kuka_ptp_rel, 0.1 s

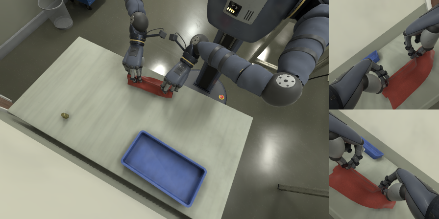R joints 18 72 -38 129 30 -38 51, 478 -235 922, 26 20 -95, 91 28 31, 0, tips 13 48 122, 25 55 126, 6 61 124, -10 43 56, -22 42 51. L joints 84 2 -109 112 -155 93 -62, 456 -105 924, 28 -11 -95, -96 3 -29, 0, tips 16 -42 123, 23 -55 125, 6 -54 124, -10 -43 56, -22 -42 51. Torso joints 706. Camera 756 48 1536, -33 -16 -93, -54 84 5

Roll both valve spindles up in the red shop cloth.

R: PTP_REL {A1 0.49, A2 -0.53, A3 -0.21, A4 -0.35, A5 0.30, A6 -0.30, A7 -0.49}
L: PTP_REL {A1 0.10, A2 0.29, A3 -0.03, A4 -0.30, A5 -0.01, A6 -0.58, A7 -0.22}
